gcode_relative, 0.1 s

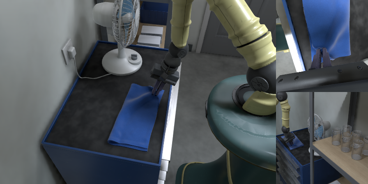R 393 -135 39, 31 21 -93, 95 3 32, 7. Camera 335 539 780, 13 -66 -74, -98 -20 0

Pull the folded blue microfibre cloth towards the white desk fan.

G91 G1 X-2.4 Y-0.6 Z-1.1 A0.0 B0.0 C0.0 S27.9
